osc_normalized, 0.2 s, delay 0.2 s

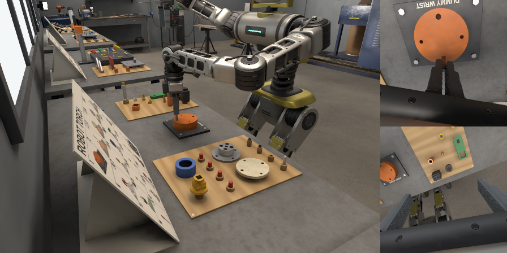R 367 -292 1141, 0 0 -100, -17 -99 0, 110. L 456 -3 861, 0 0 -100, 34 94 0, 6. Base. Camera 814 836 1236, -40 -81 -44, -89 45 -2

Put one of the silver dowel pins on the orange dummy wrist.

[0.000, 0.000, 0.000, 0.000, 0.000, 0.000, -1.00, 0.000, 0.002, -0.031, 0.000, 0.000, 0.000, 1.00, 0.000, 0.000, 0.000]
